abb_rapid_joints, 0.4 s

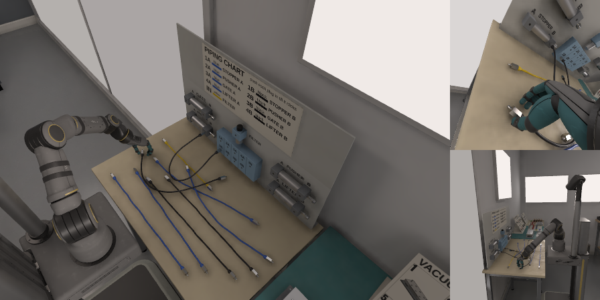R joints -81 47 -38 96 -10 44 99, 415 293 16, -3 5 -100, 78 -63 -5, 27, tips 12 19 105, 18 59 105, 3 59 105. Torso joints 569. Base. Camera 106 -616 1058, 43 49 -75, 76 -65 1
MoveAbsJ [-81.0,47.2,-38.1,95.9,-10.2,44.4,99.5], vmax, fine, tool0;
g_MoveTo 27.4;
Set_thumb [12.4,19.3,104.7];
Set_index [18.0,59.2,105.4];
Set_middle [3.1,59.5,105.3];
Set_torso [569.1];
Set_base [0.0,0.0,0.0];

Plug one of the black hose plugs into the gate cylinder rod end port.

MoveAbsJ [-81.4,47.1,-37.7,96.9,-11.2,42.0,98.0], vmax, fine, tool0;
Set_thumb [12.6,19.4,104.8];
Set_index [18.0,59.3,105.4];
Set_base [0.1,-0.1,0.0];
